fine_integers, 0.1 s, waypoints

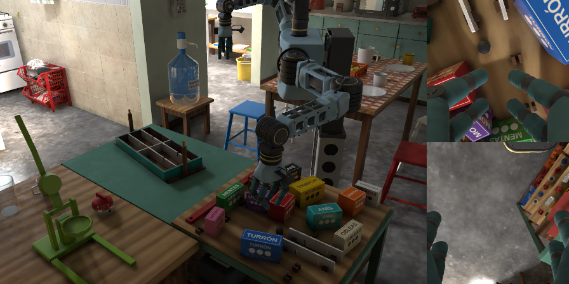R 384 -260 305, 0 0 -100, 0 100 0, 112, tips 19 -66 131, 19 66 131, -19 66 131, -19 -66 131. L 132 685 122, 0 -2 -100, 76 64 -1, 19, tips 18 18 131, 19 -18 131, -19 -18 131, -19 18 131. Base. Camera 122 1623 779, 16 -88 -45, -99 -16 -2
38433,-25987,30501,8,-31402,-20,11170,1858,-6586,13115,1857,6571,13121,-1857,6571,13121,-1857,-6571,13121,13180,68499,12167,13195,28373,-288,1933,1816,1800,13062,1857,-1753,13091,-1857,-1792,13143,-1857,1775,13115,0,0,0

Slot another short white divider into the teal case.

38450,-25994,30487,4,-31406,-17,11170,1858,-6583,13117,1857,6567,13123,-1857,6567,13123,-1857,-6567,13123,5769,75468,10677,9989,29786,-111,2050,1813,1899,13064,1857,-1819,13101,-1857,-1813,13157,-1857,1782,13110,36,-40,-12
